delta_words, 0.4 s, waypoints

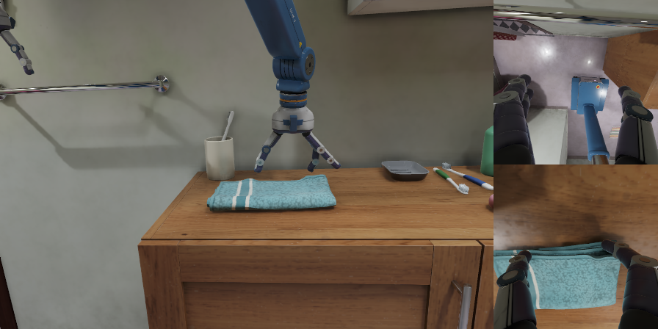R 94 215 793, -2 99 14, 100 4 -8, 126, tips 0 -77 144, 12 46 147, -12 102 130. L -595 -39 874, 0 100 0, 100 0 -10, 126, tips 0 75 145, 12 -74 147, -12 -74 147. Camera 267, -1 25 97, 100 5 0

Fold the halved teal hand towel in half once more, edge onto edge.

R left 2 up 13 near 4 tipaway 0t500500501i500501500m500501499 L right 0
